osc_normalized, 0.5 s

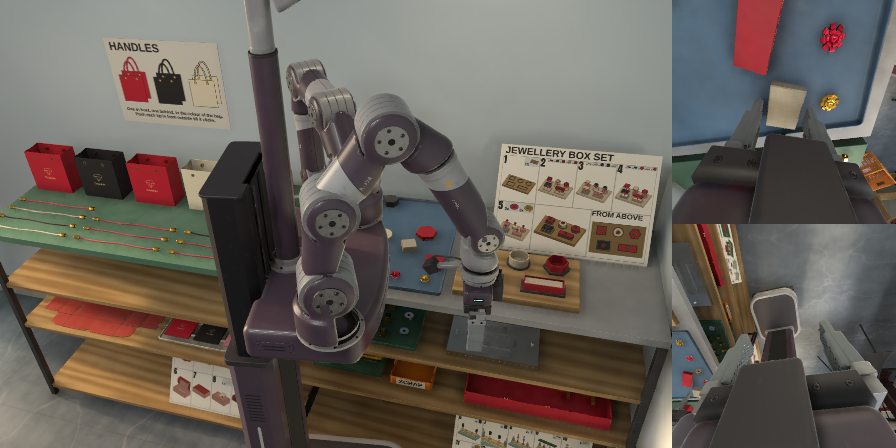R 328 -117 251, 0 0 -100, 0 -100 0, 94. L -82 421 42, 0 0 -100, -48 -88 0, 57. Base. Camera 245 -1033 1122, -15 81 -57, 99 15 -6

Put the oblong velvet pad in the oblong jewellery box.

[0.000, 0.000, 0.000, 0.000, 0.000, 0.000, -1.00, -0.001, -0.006, -0.069, -0.002, -0.001, -0.014, -0.21, 0.000, 0.000, 0.000]
